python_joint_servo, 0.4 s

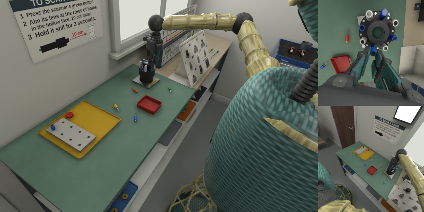R joints 118 66 63 107 100 86 65, 689 -414 182, -1 0 -100, -45 -89 0, 15. Torso joints 618. Camera 215 503 743, 30 -69 -66, -87 -48 10
arm.servo_j([2.058, 1.148, 1.100, 1.874, 1.752, 1.500, 1.138])
arm.gripper.move(0.015)
torso.move(0.618)

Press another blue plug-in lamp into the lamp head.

arm.servo_j([2.029, 1.152, 1.102, 1.880, 1.730, 1.477, 1.142])
arm.gripper.move(0.000)
torso.move(0.619)
